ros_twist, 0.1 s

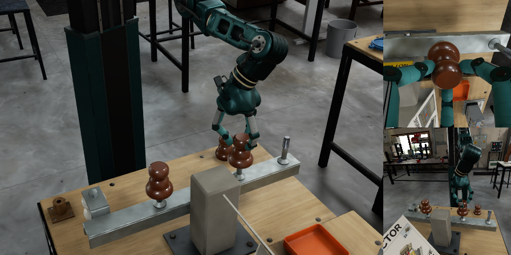R 582 -141 249, 11 9 -99, 77 62 14, 41, tips 0 -28 152, 25 14 152, -25 14 152. Base. Camera 1074 -874 878, -55 62 -56, 74 67 1

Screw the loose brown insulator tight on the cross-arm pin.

twist: {linear: {x: 0.000, y: 0.000, z: 0.000}, angular: {x: -0.02, y: 0.00, z: -2.12}}
gripper: {position: 0.026}
thumb: {thumb_x: 0.000, thumb_y: 0.000, thumb_z: 0.000}
index: {index_x: 0.000, index_y: 0.000, index_z: 0.000}
middle: {middle_x: 0.000, middle_y: 0.000, middle_z: 0.000}
cmd_vel: {linear: {x: 0.000, y: 0.000}, angular: {z: 0.00}}
